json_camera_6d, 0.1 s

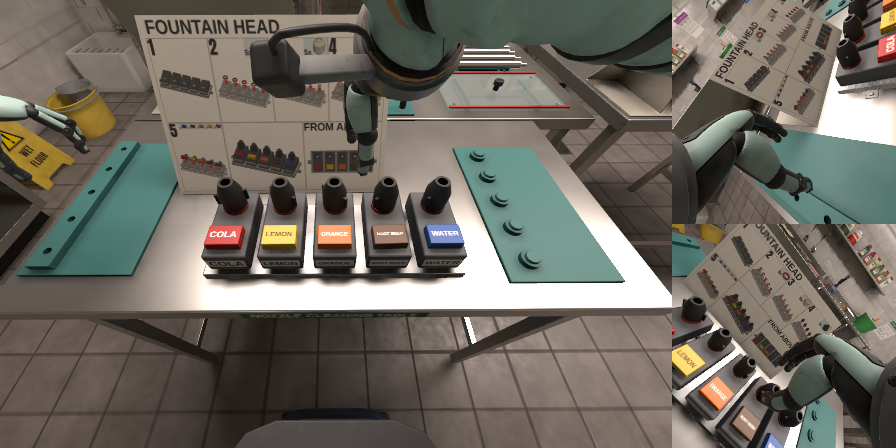R 26 -83 283, 0 59 81, -10 -81 58, 41, tips 13 12 104, 17 66 106, 4 66 105. L -417 -95 377, 0 58 81, -57 67 -48, 63, tips 13 -1 105, 18 -77 106, 4 -77 105. Base. Head 0 37. Camera 404, 0 -59 -81
{"right": {"position": [0.026, -0.083, 0.283], "rotation": [-0.995, 0.078, -0.057, -0.097, -0.807, 0.582], "gripper": 0.041, "thumb": [0.013, 0.012, 0.104], "index": [0.017, 0.066, 0.106], "middle": [0.004, 0.066, 0.105]}, "left": {"position": [-0.417, -0.095, 0.377], "rotation": [0.819, 0.464, -0.336, -0.573, 0.666, -0.478], "gripper": 0.063, "thumb": [0.013, -0.001, 0.105], "index": [0.018, -0.077, 0.106], "middle": [0.004, -0.077, 0.105]}, "base": [0.000, 0.000, 0.000], "head": [-0.005, 0.654]}

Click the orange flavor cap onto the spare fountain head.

{"done": true}
